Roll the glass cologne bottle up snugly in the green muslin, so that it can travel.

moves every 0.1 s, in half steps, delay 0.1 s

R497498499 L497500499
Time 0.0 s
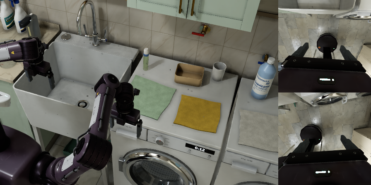C545 R496778475500600500591500460110e476712401 L399769534500600500592500460110e333707497

hold
R498498497
R497498492503500501500 L496498498
R498498489505498504500
R499498487506498506500
R500498486507498507500e503508479
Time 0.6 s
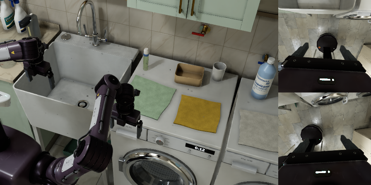C545 R497778473498600502592503460110e477714398 L399769534500600500592500460110e333707497

R499500484508496509500e502510473 L497500499
R497502481511494510500e506518468
R495502482514494510500e508524464
R494502480515492512500e510528463
R494506480516492514500e513532461
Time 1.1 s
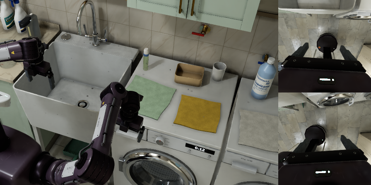C545 R497778469488599512593515466110e478720388 L399769534500600500592500460110e333707497

R494510483517490515500e517538459
R490512485518490514500e519544459
R490516488520490516500e520552461
R489518493521488518500
R487522499521488518500
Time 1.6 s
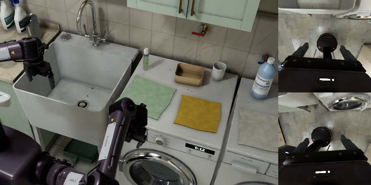C545 R495782465472592527592534479110e483733376 L399769534500600500592500460110e333707497

R485526507522488517500e534572476
R482530513522488517500e538578485
R476532522520486516500e540578496
R469530529520482516500e541576509
R461528536518478514500e543574520
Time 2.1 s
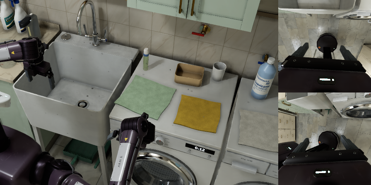C545 R492789468455580539586550497110e491750372 L399769534500600500592500460110e333707497

R453526542516476511500e545570533
R444522547517474508500e541562543
R437518549516470507500e542552552
R431514548514468503500e540544564
R427510546513468499500
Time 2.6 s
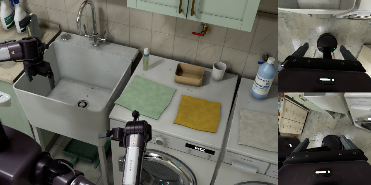C545 R478796480437568538578557526110e502767382 L399769534500600500592500460110e333707497

R424508541511466495500e530524573
R425508535511466491500e527508580 Le503500505
R428506531509466487500e521494579
R426506525508464483500e518480581
R435510520506466480500e513468577
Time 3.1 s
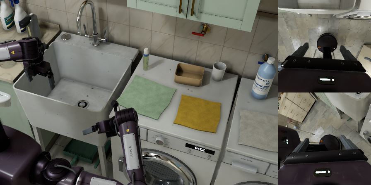C545 R459799491431568523567549555110e510772402 L399769534500600500592500460110e333707497

R445512514505470478500e504462571
R453512508505470473500e499454569
R463514505504472472500e493448564
R473516503504476472500e486444553
R484516501502480470500e483442544
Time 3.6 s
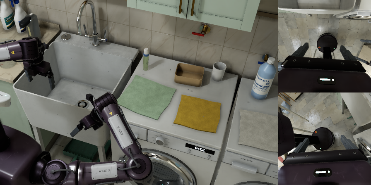C545 R444803495446584506556530577110e510758424 L399769534499600500592500460110e333707497

R493514500502482470500e479438537
R500512500502484470500e475440532
R507512500501486471500e473442529
R513510499501490471500e472444523
R518506498502492473500e472448515
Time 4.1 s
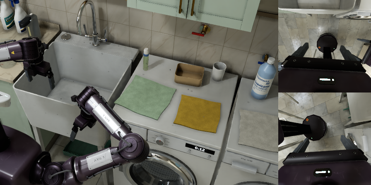C545 R445808496471596500549515586110e503741431 L399769534500600500592500460110e333707497

R521504499501492476500e471452511
R522502498501494478500e472458508
R522500498501496478500e474464507
R519498497500496481500e476468508
R517498497500498486500e482474505
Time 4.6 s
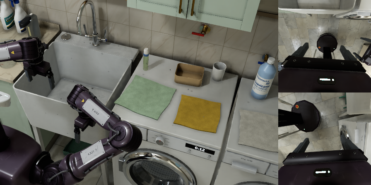C545 R451809495492600500546504589110e496730433 L399769534500600500592500460110e333707497

R513498499501500490500e485480502
R509498499500500493500e488486503
R506496498500500496500
R502498499501500497500
hold
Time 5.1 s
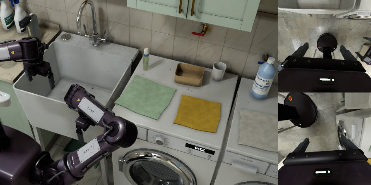C545 R454808495499600500546500589110e494727432 L399769534500600500592500460110e333707497

R496498498
hold
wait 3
R496498498
hold
hold
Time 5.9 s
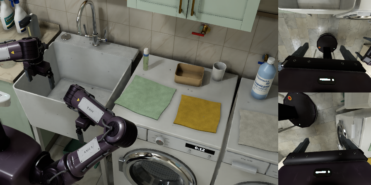C545 R454808495500600500545500589110e494727432 L399769534500600500592500460110e333707497

hold
B503498500
B509493500
B516487500
B523482500
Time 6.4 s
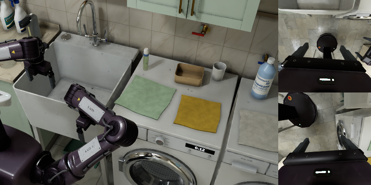C545 R457808497500600500545500589110e498727435 L402769536500600500592500460110e337707500

B530477500
B536472500
B541467500
B545464500
B548462500
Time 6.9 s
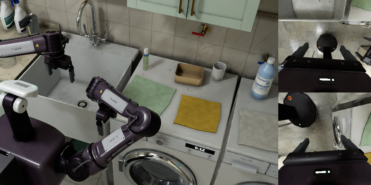C545 R480808510500600500545500589110e521727447 L426769548500600500592500460110e360707512

B551460500
B552459500
B552459500
B552460499
B550462499
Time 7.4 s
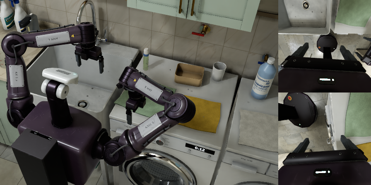C545 R510808525500600500545500589110e546727460 L455769564499600500592500460110e385707525

B547464500
B543466500
B538470500
B533473499
B528473495
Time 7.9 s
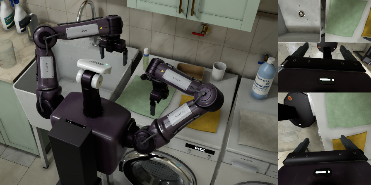C545 R537807539499600501546499589110e576727480 L483768577500600501591501460110e415707544

B519479500
B512490503
hold
hold
R495496496 L492498495 B497502500
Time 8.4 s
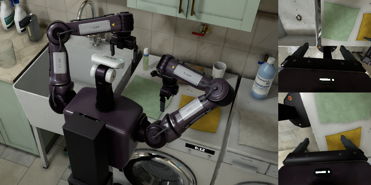C545 R544808543500600501545500589110e585727481 L490769582500600500592500460110e423707546

R504504507 B493506501
B493507501
hold
hold
hold
